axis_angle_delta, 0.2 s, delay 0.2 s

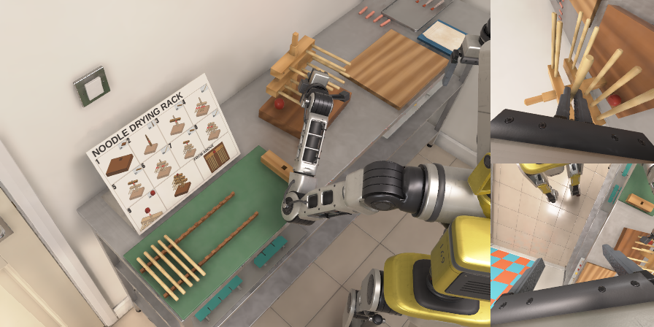R 340 29 445, 0 0 -100, 0 100 0, 110. L 540 410 208, 90 17 -41, -44 23 -87, 9. Base. Camera -570 427 1253, 58 10 -81, 17 -99 0

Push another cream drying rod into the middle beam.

right position: 0.0 0.0 0.0
left position: 0.4 1.0 0.1; rotation: -0.58 -0.42 -0.70 0.1; gripper: 0.0
base: 0.0 0.0 0.0
